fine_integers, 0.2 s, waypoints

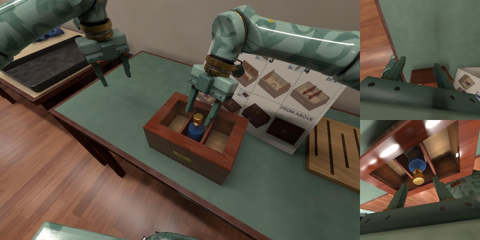R 447 8 159, -33 23 -91, -58 -81 1, 60. L 521 273 200, 0 0 -100, 74 -67 0, 66. Base. Camera 166 13 469, 63 11 -77, 17 -99 0
44700,808,15883,-28163,9094,5996,6003,52101,27262,19978,-28736,-12668,21,6597,0,0,0

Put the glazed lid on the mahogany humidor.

43733,-263,20430,-28174,9088,6000,6003,52079,27257,19999,-28736,-12669,17,6597,5,3,0
